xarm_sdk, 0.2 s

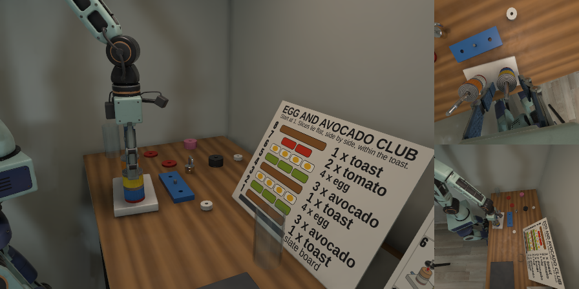R 298 -185 120, -1 1 -100, -48 -88 0, 64. Base. Camera -108 -864 452, 68 65 -34, 69 -73 1
arm.set_servo_cartesian([297.9, -184.6, 119.8, -179.8, 0.9, -28.9])
arm.set_gripper_position(393)
base.move(0.0, 0.0, 0.0)

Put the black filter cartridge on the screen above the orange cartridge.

arm.set_servo_cartesian([297.9, -184.6, 120.2, -179.8, 0.9, -28.8])
arm.set_gripper_position(420)
base.move(0.0, 0.1, 0.0)
